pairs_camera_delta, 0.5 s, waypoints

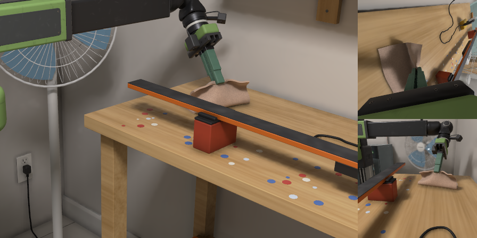R 104 -102 1591, 33 92 -22, 44 -35 -83, 4. Camera 1401, 4 -93 -37

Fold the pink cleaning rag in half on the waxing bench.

position x=-19 y=+26 z=+38 rotation rx=+14.3 ry=-3.3 rz=+8.9 grip=-4
